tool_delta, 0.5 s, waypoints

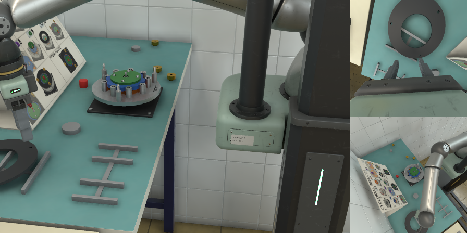R -302 519 870, 11 99 -2, -44 6 90, 54. Camera 614, 0 49 87, 100 -1 0

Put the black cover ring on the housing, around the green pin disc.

R553465535501499466500
